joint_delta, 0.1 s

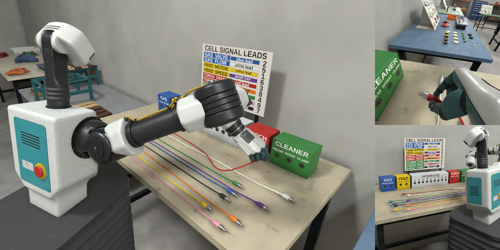R joints -4 119 104 -111 83 -26, 426 -543 108, 43 -26 -86, -50 -87 1, 3, tips 17 35 125, 16 60 125, 6 45 62, -10 43 56, -22 42 51. Torso joints 217. Base. Camera -382 -652 587, 81 42 -42, 46 -89 1

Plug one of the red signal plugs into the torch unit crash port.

R497505499504497503497t501511497i502491497m500500500r500500500l501499500 B501501506
